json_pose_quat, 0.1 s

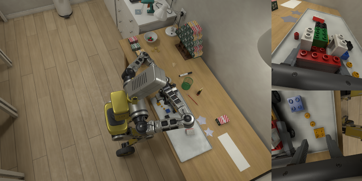R 280 20 72, 0 1 -100, -99 -15 0, 44. L 402 -10 41, 14 -94 -31, -99 -15 0, 64. Base. Camera -115 -569 1454, 14 46 -88, 97 -24 2
{"right": {"position": [0.280, 0.020, 0.072], "rotation": [0.004, -0.760, 0.650, 0.004], "gripper": 0.044}, "left": {"position": [0.402, -0.010, 0.041], "rotation": [0.382, 0.614, -0.528, 0.446], "gripper": 0.064}, "base": [0.000, 0.000, 0.000]}

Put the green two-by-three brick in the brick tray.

{"right": {"position": [0.308, 0.006, 0.112], "rotation": [0.010, -0.759, 0.650, 0.012]}, "left": {"rotation": [0.382, 0.613, -0.528, 0.447], "gripper": 0.053}}
